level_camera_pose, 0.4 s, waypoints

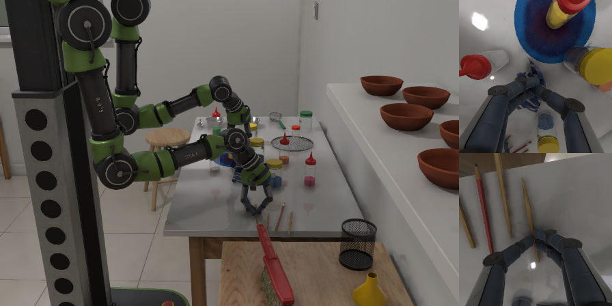R 73 711 1312, 0 100 1, -100 0 7, 0, tips 0 -11 145, 12 6 147, -12 7 147. L 29 632 1652, 0 100 0, 91 0 42, 0, tips 0 2 141, 12 -3 143, -12 -7 145. Base. Camera 728, 0 37 93, 100 1 0
R518678578500600501400500507000t500500500i500500500m500500500 L507658663500600500591500542000t500500500i500500500m500500500 B500500500

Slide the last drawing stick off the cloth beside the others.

R518678570500600500402500518000t500502499i500499500m500499499 Lt500488494i500509496m500515493
